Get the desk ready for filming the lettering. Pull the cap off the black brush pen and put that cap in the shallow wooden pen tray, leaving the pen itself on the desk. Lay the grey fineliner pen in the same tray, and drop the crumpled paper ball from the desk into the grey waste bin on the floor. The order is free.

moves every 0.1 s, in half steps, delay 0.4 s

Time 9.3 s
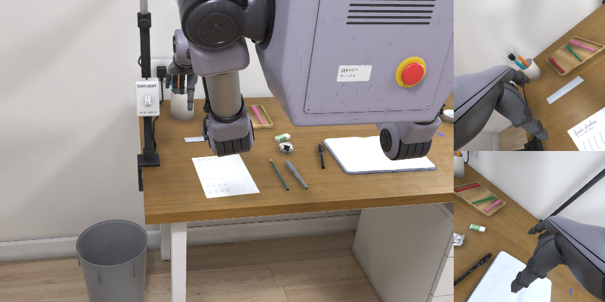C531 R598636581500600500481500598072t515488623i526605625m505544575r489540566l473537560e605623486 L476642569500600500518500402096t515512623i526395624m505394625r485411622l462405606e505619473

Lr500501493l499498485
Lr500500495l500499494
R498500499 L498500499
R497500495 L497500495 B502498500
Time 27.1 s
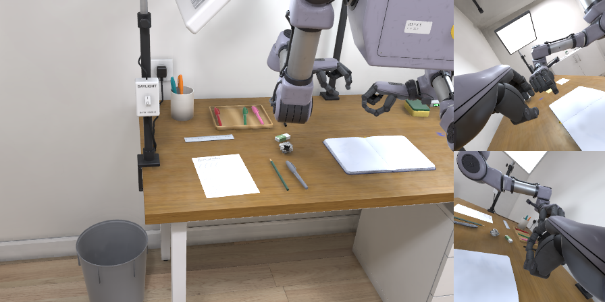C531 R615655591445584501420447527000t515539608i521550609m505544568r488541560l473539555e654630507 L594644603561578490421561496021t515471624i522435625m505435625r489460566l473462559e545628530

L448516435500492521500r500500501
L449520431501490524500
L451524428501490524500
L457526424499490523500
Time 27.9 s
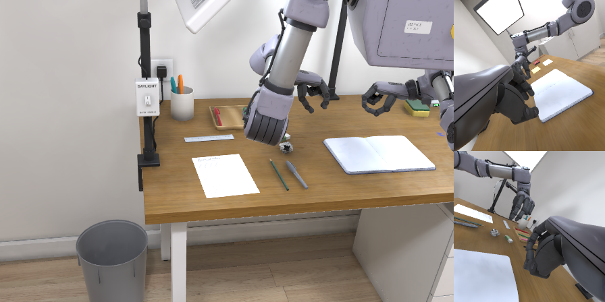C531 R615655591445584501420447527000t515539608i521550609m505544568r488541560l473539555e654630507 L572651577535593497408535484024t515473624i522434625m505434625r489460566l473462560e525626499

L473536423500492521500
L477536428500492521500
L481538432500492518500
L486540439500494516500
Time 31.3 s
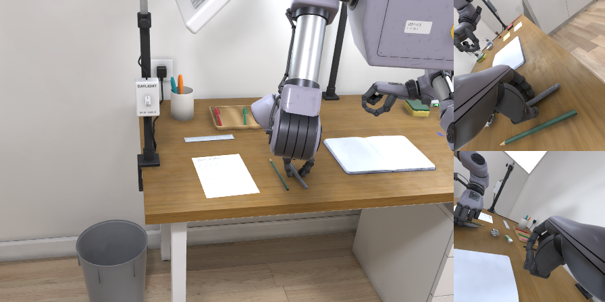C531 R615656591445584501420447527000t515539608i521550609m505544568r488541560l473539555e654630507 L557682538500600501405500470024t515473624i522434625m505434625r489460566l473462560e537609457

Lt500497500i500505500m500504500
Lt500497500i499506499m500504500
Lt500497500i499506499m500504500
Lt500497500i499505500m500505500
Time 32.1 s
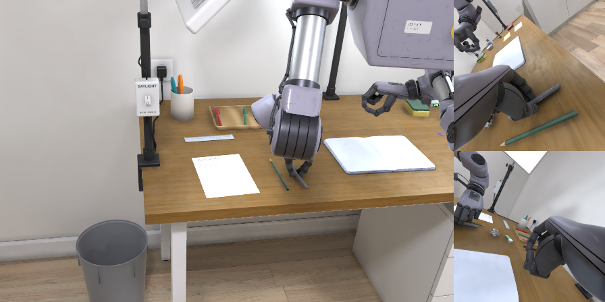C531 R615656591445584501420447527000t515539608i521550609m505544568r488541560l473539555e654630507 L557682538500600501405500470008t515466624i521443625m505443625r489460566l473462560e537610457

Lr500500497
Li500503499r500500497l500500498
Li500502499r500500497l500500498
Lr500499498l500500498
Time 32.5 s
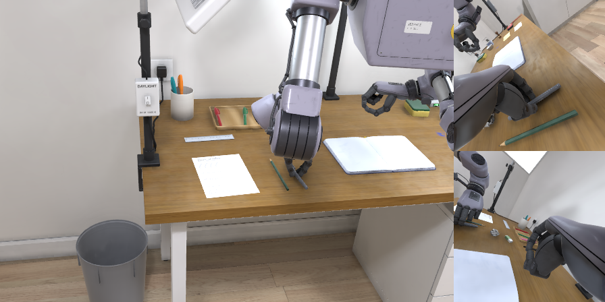C531 R615656591445584501420447527000t515539608i521550609m505544568r488541560l473539555e654630507 L557682538500600501405500470007t515465624i521443625m505443625r489460564l473462558e537610457

hold
hold
L500500500r500499499l500499499
L500498500
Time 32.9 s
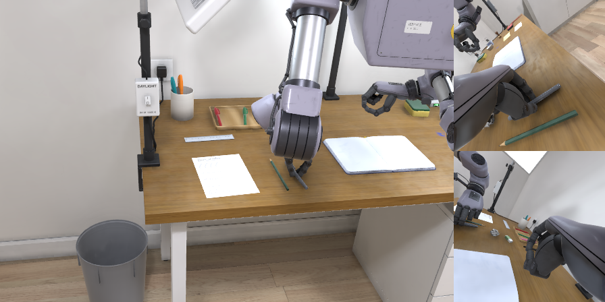C531 R615656591445584501420447527000t515539608i521550609m505544568r488541560l473539555e654630507 L557682538500600501405500470007t515465624i521444625m505443625r488459560l473462555e537610457

hold
L500496500
L500496500
hold
hold
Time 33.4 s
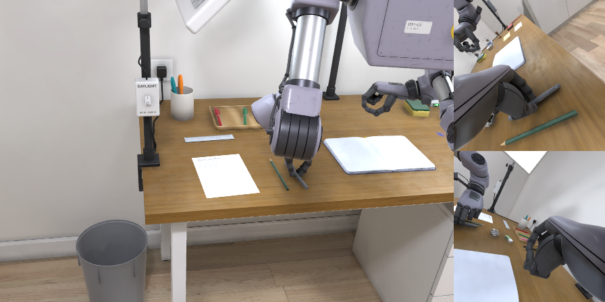C531 R615656591445584501420447527000t515539608i521550609m505544568r488541560l473539555e654630507 L557682538500600501405500470007t515466624i521444625m505443625r488458559l473461554e537610457

L500498500
hold
L500496500
L500496500
L500496500
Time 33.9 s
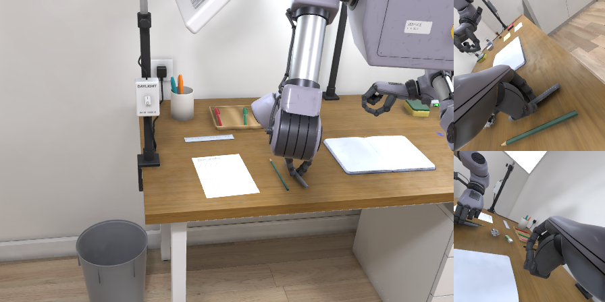C531 R615656591445584501420447527000t515539608i521550609m505544568r488541560l473539555e654630507 L557681538500600501405500470007t515466624i521444625m505443625r488458559l473461554e537609457

hold
L500498500
hold
hold
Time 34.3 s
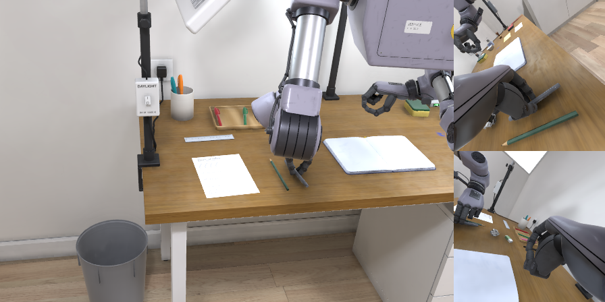C531 R615656591445584501420447527000t515539608i521550609m505544568r488541560l473539555e654630507 L557680538500600501405500470007t515466624i521444625m505443625r488458559l473461554e537609457

hold
L497496500
L496490502t501495498
L491482505
L487476510
L479472516
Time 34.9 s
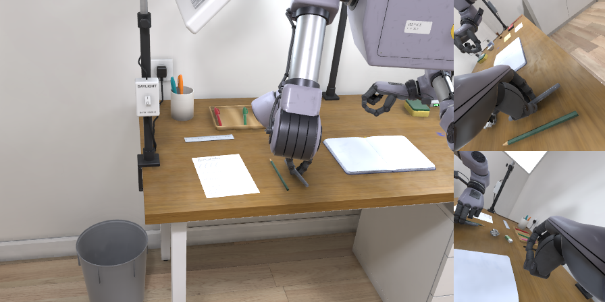C531 R615656591445584501420447527000t515539608i521550609m505544568r488541560l473539555e654630507 L557680538500600501405500470007t515466624i521444625m505443625r488458559l473461554e536609456

L472472524
L466474534
L462476542
L458478551500502500500
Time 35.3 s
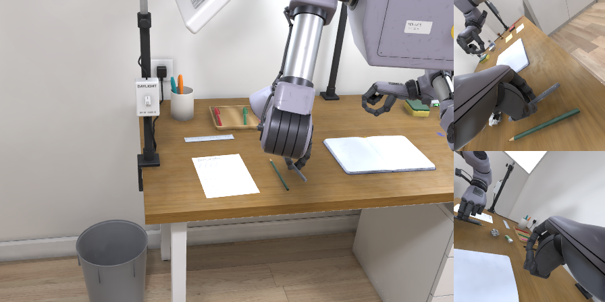C531 R615656591445584501420447527000t515539608i521550609m505544568r488541560l473539555e654630507 L554675540500600501405500470007t515466624i521444625m505444625r488458559l473461554e529608457

L455482556
L453484565
L451486568500502500500
L449488573
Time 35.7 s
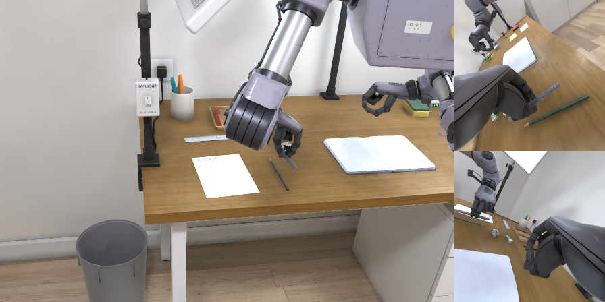C531 R615656591445584501420447527000t515539608i521550609m505544568r488541560l473539555e654630507 L546670548500600500404500471007t515466624i521444625m505444625r488458559l473461554e510606466

L451492574
L452494579500502500500
L453496581
L455498582
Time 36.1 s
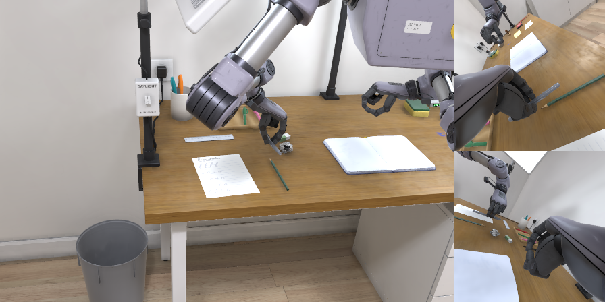C531 R615656591445584501420447527000t515539608i521550609m505544568r488541560l473539555e654630507 L536667562500600500404500472007t515466624i521444625m505444625r488458559l473461554e492603481

L456500580502502501500
L456500583
L459502583500502500500
L462504583500502500500
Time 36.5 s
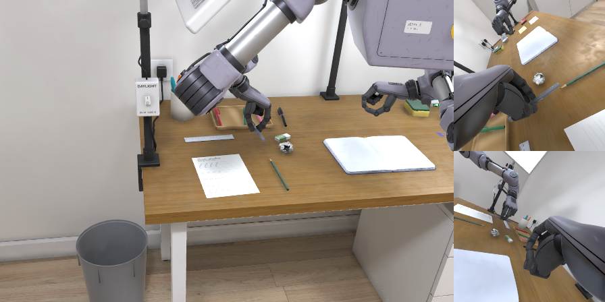C531 R615656591445584501420447527000t515539608i521550609m505544568r488541560l473539555e654630507 L526666579500600500404500473007t515466624i521444625m505444625r488458559l473461554e488605497

L466506581
L470508576502502501500
L474510572
L477512567
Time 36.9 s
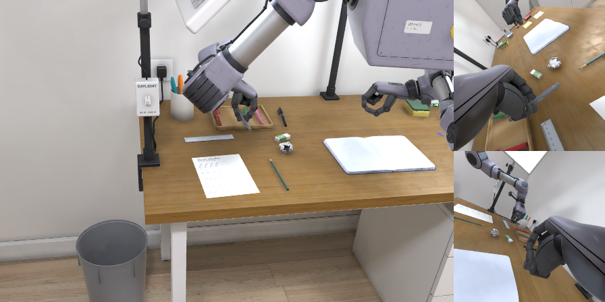C531 R615656591445584501420447527000t515539608i521550609m505544568r488541560l473539555e654630507 L517666596500600500403500474007t515466624i521444625m505444625r488458559l473461554e493610513

L480512561499502502500
L482514555
L484516550
L488518537
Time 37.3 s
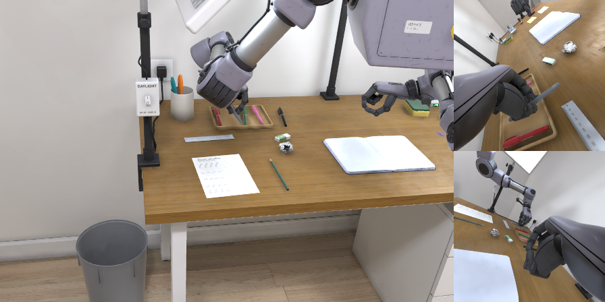C531 R615656591445584501420447527000t515539608i521550609m505544568r488541560l473539555e654630507 L511669612500600500403501475007t515466624i521444625m505444625r488458559l473461554e500614530

L494518526
L496514517502500501500
L499510510
L497506503
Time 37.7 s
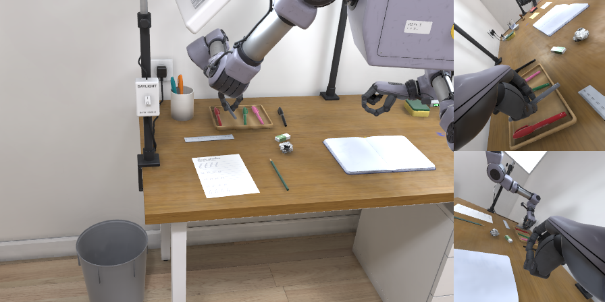C531 R615655591445584501420447527000t515539608i521550609m505544568r488541560l473539555e654630507 L508672622500600500403500476007t515466624i521444625m505444625r488458559l473461554e506612543

hold
hold
hold
hold
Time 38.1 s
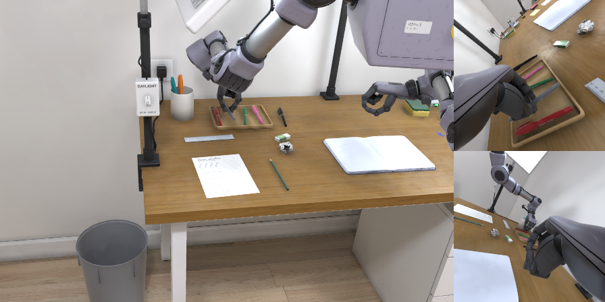C531 R615656591445584501420447527000t515539608i521550609m505544568r488541560l473539555e654630507 L508674624500600500403500476007t515466624i521444625m505444625r488458559l473461554e508612547

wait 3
L500502500
L499504502
L500510503
L500514503
L500516503
L500516503
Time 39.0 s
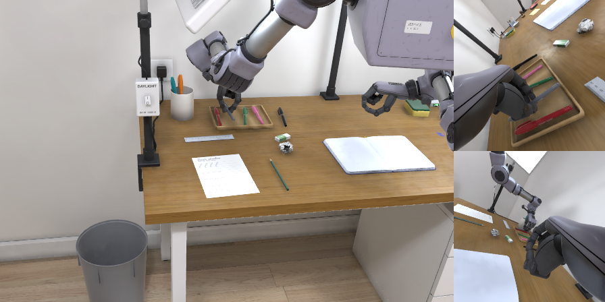C531 R615656591445584501420447527000t515539608i521550609m505544568r488541560l473539555e654630507 L507675624500600500403500476007t515466624i521444625m505444625r488458559l473461554e508612547

L500516503
L502516501
L502512501
L500508500
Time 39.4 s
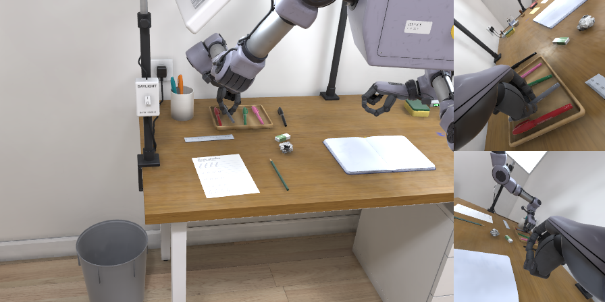C531 R615656591445584501420447527000t515539608i521550609m505544568r488541560l473539555e654630507 L507677625500600500403500476007t515466624i521444625m505444625r488458559l473461554e510612549

hold
hold
hold
L500502500
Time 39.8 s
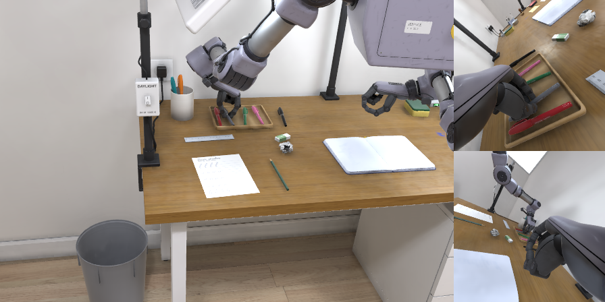C531 R615656591445584501420447527000t515539608i521550609m505544568r488541560l473539555e654630507 L508680625500600500403500476007t515466624i521444625m505444625r488458559l473461554e511611550

L502502501
L502502501
L503504500
hold
hold
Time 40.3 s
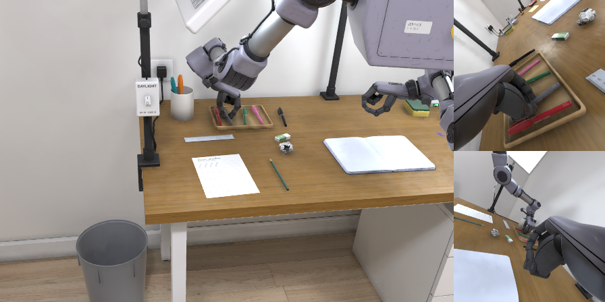C531 R615656591445584501420447527000t515539608i521550609m505544568r488541560l473539555e654630507 L508681625500600500403500476007t515466624i521444625m505444625r488458559l473461554e511611551

Lt500496499m500501499
Lt500499500i500501500
Lt500501500i500499500m500499500
hold
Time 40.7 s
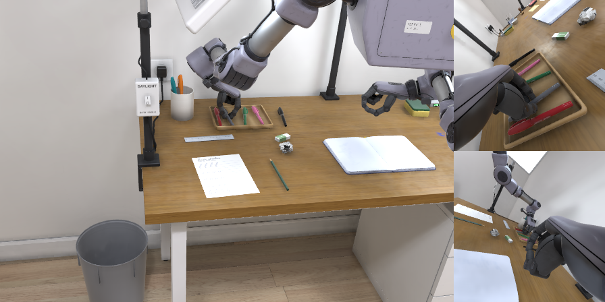C531 R615656591445584501420447527000t515539608i521550609m505544568r488541560l473539555e654630507 L508681625500600500403500476007t515466624i521444625m505444625r488458559l473461554e511612551

Lt500501500i500498500m500499500
Lt500501500i500498500m500498500
Lt500504500i500496500m500496500
Lt500505500i500495500
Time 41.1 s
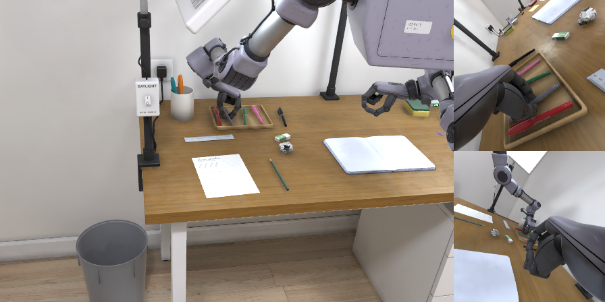C531 R615656591445584501420447527000t515539608i521550609m505544568r488541560l473539555e654630507 L508681625500600500403500476008t515467624i521443625m505443625r488458559l473461554e511612551

Lt500505500
Lt500505500i500496500
Li500497501
Lt500503501
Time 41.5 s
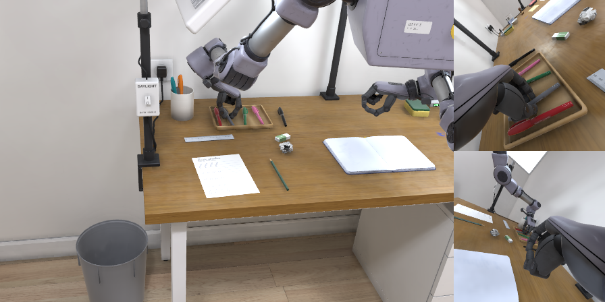C531 R615656591445584501420447527000t515539608i521550609m505544568r488541560l473539555e654630507 L508681625500600500403500476013t516468624i522440625m505440625r488458559l473461554e511612551

Lt499499501i500498501m500498500r500502507l500501506
Lt500497500i500499500m500499500r500502506l500501505
Lt500494499i500501499m500501499r500501502l500500502
Ri500499500 Lr500500497l500500498
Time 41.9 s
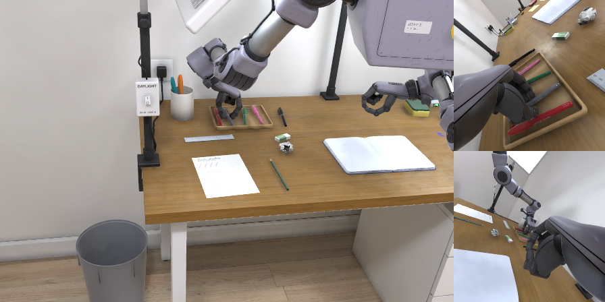C531 R615656591445584501420447527000t515539608i521550609m505544568r488541560l473539555e654630507 L508681625500600500403500476019t516473624i522438625m505439625r488458559l473461554e511612551

Rt500498503i500504506m500499504 Li500502500
Rt500487512i502522516m500499521r500500501 Lr500500497l500500498
Rt498467517i503541517m500524548r500499503l500499502 Lr500499498l500499498
Rt500456512i504546508m500549550r500499505l500499503
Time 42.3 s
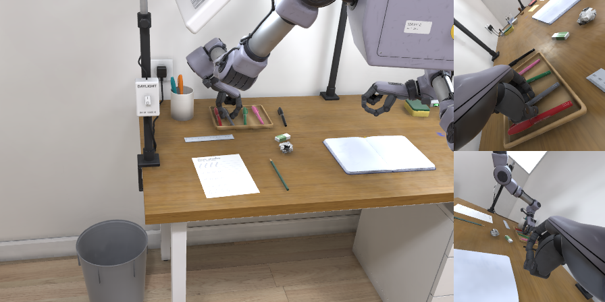C531 R615656591445584501420447527000t515539608i521550609m505544568r488541560l473539555e654630507 L508681625500600500403500476015t515469624i522439624m505439624r489460563l473462557e511612551

Rt501466504m500559533l500499504 Lt500499500r500499499l500499498
Rt502480498m500540510r500500503
Rt501492498i501506498m500520500
hold
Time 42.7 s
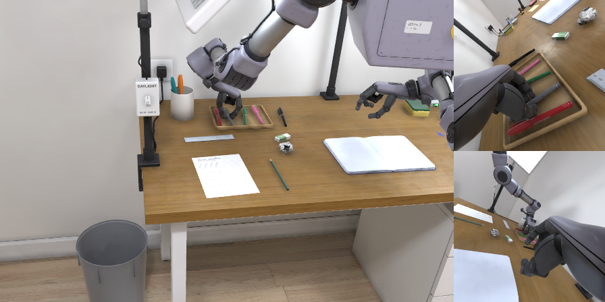C531 R615656591445584501420447527054t514508625i524590628m505564616r489540563l473538557e654630507 L508681625500600500403500476012t515467623i522440625m505439624r488459560l473462555e511612551

Rt500502500i500498500m500499499 Li500499500
Rt500507501i499493501m500493500 L500498500t500501500m500499500l500500501
Rt500510501i499490501m500490500 L500494500t500502501i500498501m500499501r500500501
Rt499510500i499490500m500490500 L502486501t500503501r500501502l500501502
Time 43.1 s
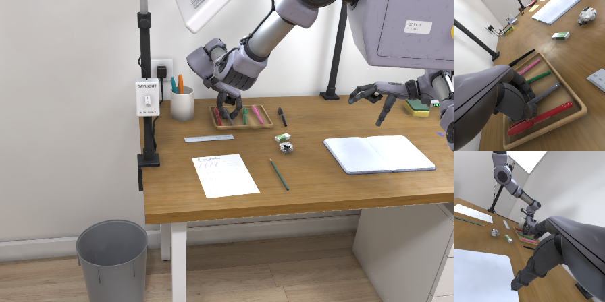C531 R615656591445584501420447527096t515489623i526605625m505605625r489540566l473537559e654630507 L508681625500600500403500476012t516467623i522440625m505439624r488459559l473461553e511612551

Rt499510500i499490500m500490500 L503480500i500498501m500498501r500501506l500501505
Rt500510500i499490500m500489500 L504474501
Rt500511500i499489500m500489500 L507470504i500499500r500500504
Rt500511500i499489500m500489500 L516468506r500500502
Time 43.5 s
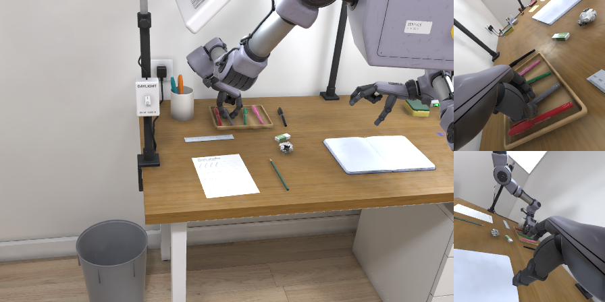C531 R615656591445584501420447527081t515499624i525594626m505596625r489540566l473537559e654630507 L508680625500600500403500476015t515468624i522438625m505438625r488459560l473461555e511612550

Rt500511500i499489500m500489500 L525466508t500502500i500498500m500499500
Rt500510500i499489500m500489500 L534468510500502500500t500505500i500495500m500495500
Rt500510500i499495500m500490500 L538472514500504500500t500507500i501493500m500493500
Rt500502500i500495500m500495500 L546476517500504500500
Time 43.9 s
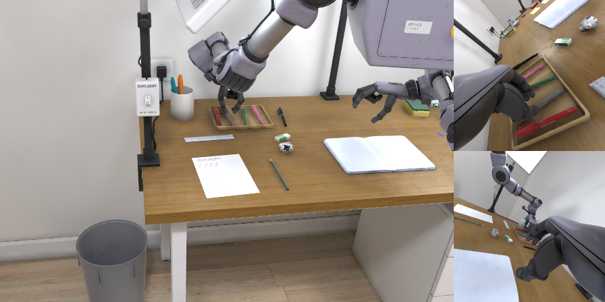C531 R615656591445584501420447527054t515512624i523580626m505582625r489540566l473537559e654630507 L510674626500600500403500476017t515469624i522437626m505437625r489460566l473462559e510612548

Rt500503500m500497500 L551482520498504499500
Rt500501500 L554488519498506499500
Rt500506499i500497499m500497499r500500498l500500499 L556492521500506500500
Rt500502500i500500499m500499500r500500499l500500501 L556494521500506500500
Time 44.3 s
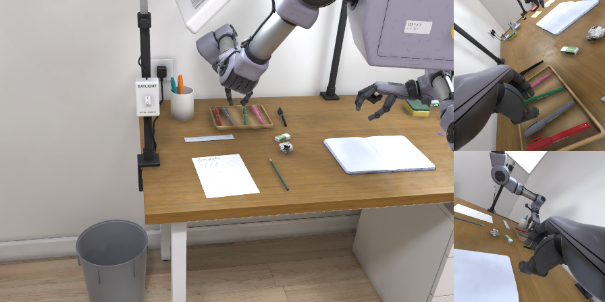C531 R615656591445584501420447527033t515523624i523571626m505570625r489540566l473537559e654630507 L518668629499600500402500478030t515476624i522430626m505431625r489460566l473462559e513614549

Rt500501500i500501500r500500501l500500501 L559498520500506500500
Rm500501501r500500501 L556500521500506500500
L554502519500506500500
L554504519500506500500
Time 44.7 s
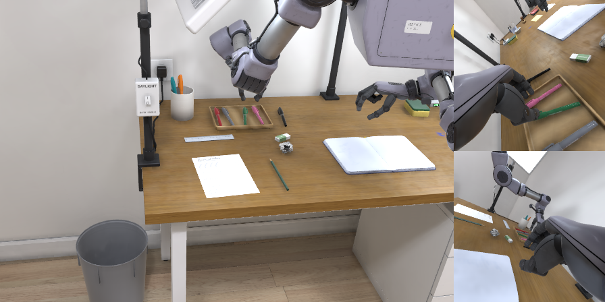C531 R615656591445584501420447527026t515526624i522567625m505567625r489540565l473537559e654630507 L529666633500600500402500482032t515476624i523430626m505430625r489460566l473462559e522614554

L551506520500506500500
L551510520500506500500
L547512519500506500500
L544516516
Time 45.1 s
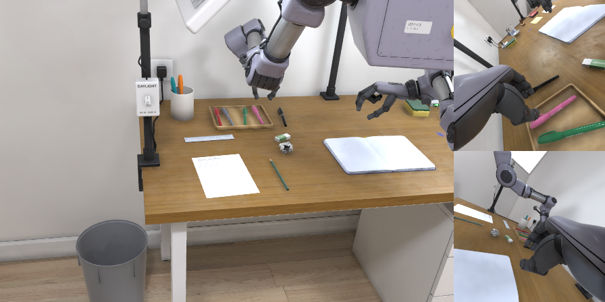C531 R615656591445584501420447527029t515525624i522569625m505568626r489540566l473537560e654630507 L541666637500600500401500487032t515476624i523430626m505430625r489460566l473462559e531614559

L537518512500504500500
L528522510
L522524508
L513524506502502501500
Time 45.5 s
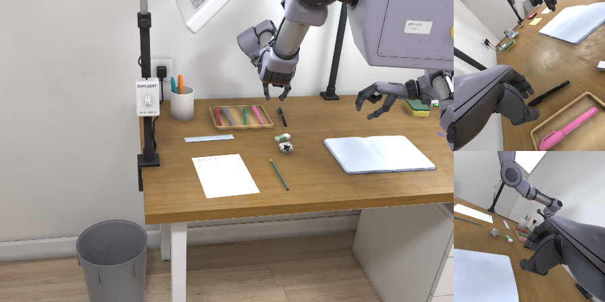C531 R615656591445584501420447527029t515525624i522569625m505568626r489540566l473537560e654630507 L551669641500600500400500490032t515476624i523430626m505430625r489460566l473462559e539612564

L507520504
L504516501
L502510501
hold
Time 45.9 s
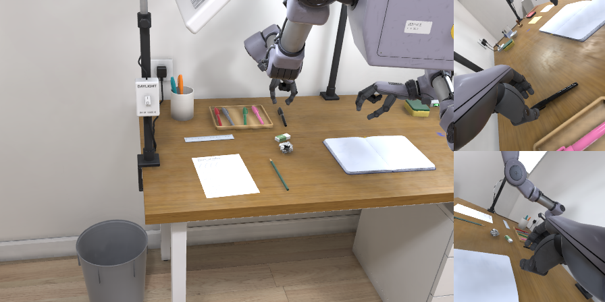C531 R615656591445584501420447527029t515525624i522569625m505568626r489540566l473537560e654630507 L556673643500600500400500492032t515476624i523430626m505430625r489460566l473462559e543610567

hold
L500500500
hold
hold
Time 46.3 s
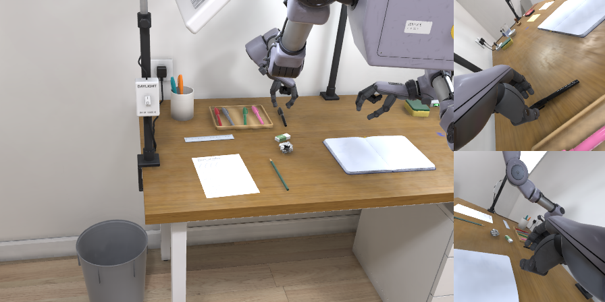C531 R615656591445584501420447527029t515525624i522569625m505568626r489540566l473537560e654630507 L556676643500600500400500493032t515476624i523430626m505430625r489460566l473462559e544609568

L500502500
L498506499
L500510497
L498514496
L500516497501502498500
L498516499
L498516499
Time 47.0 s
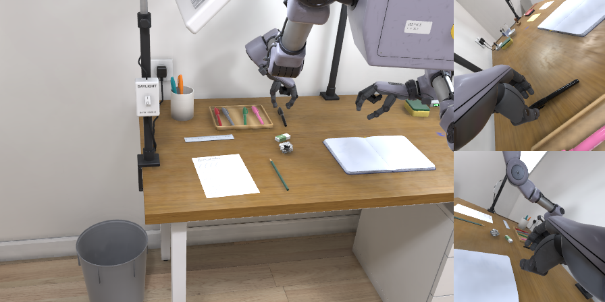C531 R615656591445584501420447527029t515525624i522569625m505568626r489540566l473537560e654630507 L556677643500600500400500493032t515476624i523430626m505430625r489460566l473462559e544609568

L498516499
L501512498
L500508500
L500504500
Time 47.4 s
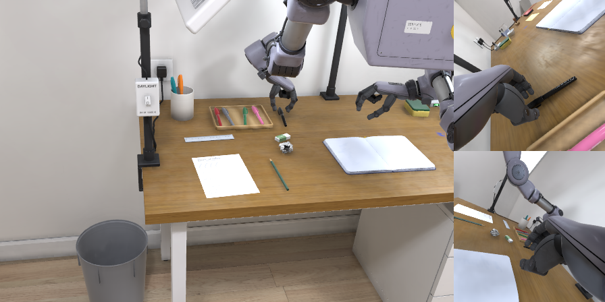C531 R615656591445584501420447527029t515525624i522569625m505568626r489540566l473537560e654630507 L556680642500600500400500494032t515476624i523430626m505430625r489460566l473462559e543608569

hold
Lt499500500
hold
Lt499499500i500502500m500502500
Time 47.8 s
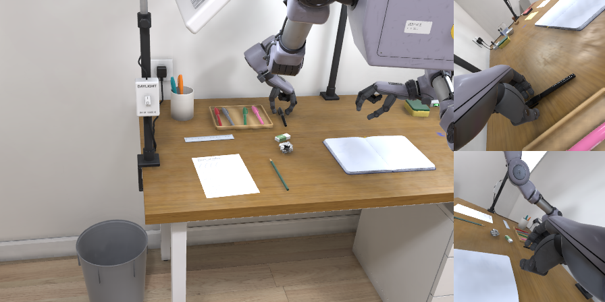C531 R615656591445584501420447527029t515525624i522569625m505568626r489540566l473537560e654630507 L556682642500600500400500494032t516476624i523430625m505430625r489460566l473462559e544608569

Lt499496500i499505500m500505500
hold
Lt500496500i499506500m500505500
Lt500496500i499507499m500505500
Li499507499m500505500
Lt500496500i499507499m500505500
Lm500505500
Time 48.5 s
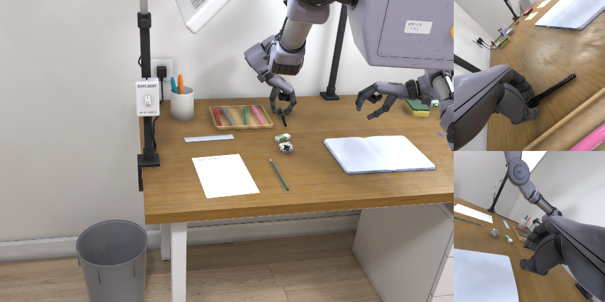C531 R615656591445584501420447527029t515525624i522569625m505568626r489540566l473537560e654630507 L556682642501600500400501494025t515473624i522432626m505434625r489460566l473462559e544608569

L501504498498500499500t500497500i500504500m500505500
Lt500496500i500504500m500505500
Lt500501500i500504500m500500499
Lt500496499i500500499m500502499r500500499
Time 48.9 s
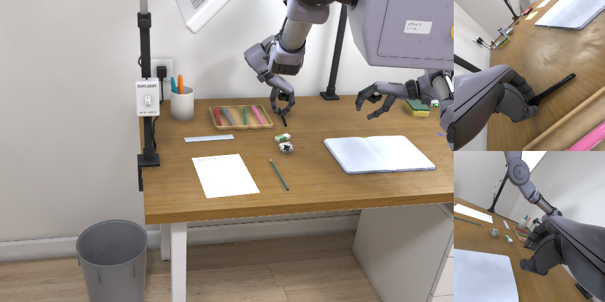C531 R615656591445584501420447527029t515525624i522569625m505568626r489540566l473537560e654630507 L556682642500600501400500494014t515469624i522440625m505440625r489460566l473462559e543608569

Lt500492498i500502499m500504498r500500497l500500498
hold
Lr500500497l500500498
Lt500492498i500503499r500500497l500500498
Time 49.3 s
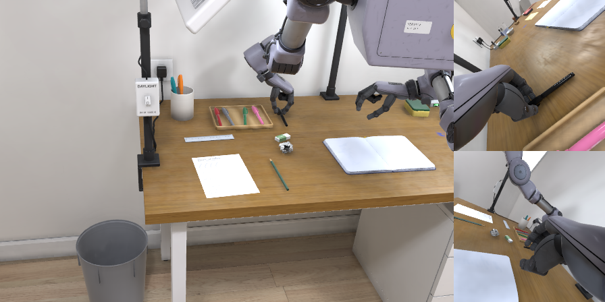C531 R615656591445584501420447527029t515525624i522569625m505568626r489540566l473537560e654630507 L556682642501600500400501494012t515470625i521443626m505443625r489460566l473462559e543607570

Ll500500498
Lr500500497l500500498
hold
Lr500499497l500499498
